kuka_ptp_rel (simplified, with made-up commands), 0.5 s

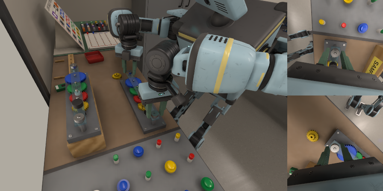R joints 123 48 -74 121 99 -104 -141, 430 -203 80, 0 0 -100, -57 82 0, 36. L joints 146 20 -106 94 -69 82 137, 512 65 79, 0 0 -100, 92 -38 0, 36. Torso joints 330. Base. Camera 771 291 458, -50 -56 -66, -77 63 5

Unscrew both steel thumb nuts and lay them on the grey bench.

R: PTP_REL {A1 2.23, A2 0.53, A3 -2.79, A4 0.07, A5 0.72, A6 1.76, A7 57.63}
L: PTP_REL {A1 -4.79, A2 0.90, A3 6.30, A4 -0.01, A5 -4.40, A6 4.58, A7 -56.56}
